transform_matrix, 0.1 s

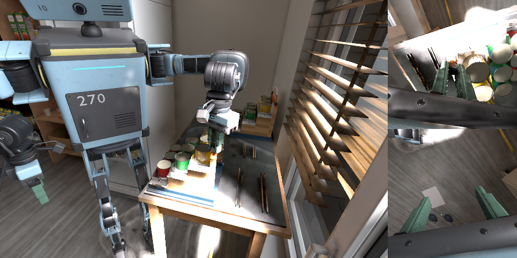R 298 -247 108, 0 1 -100, 97 25 0, 77. L 506 242 241, 0 0 -100, -96 -26 0, 15. Base. Camera 891 -49 551, -77 44 -46, 48 87 2
right matrix: -0.249 0.968 -0.002 0.298 0.968 0.249 0.006 -0.247 0.007 -0.001 -1.000 0.108; gripper: 0.077
left matrix: 0.264 -0.965 -0.004 0.506 -0.965 -0.264 -0.002 0.242 0.001 0.005 -1.000 0.241; gripper: 0.015
base: 0.000 0.000 0.000

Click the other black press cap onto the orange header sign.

right matrix: -0.249 0.968 -0.002 0.298 0.968 0.249 0.006 -0.247 0.007 0.000 -1.000 0.108
left matrix: 0.265 -0.964 -0.004 0.506 -0.964 -0.265 -0.003 0.242 0.002 0.004 -1.000 0.235; gripper: 0.000
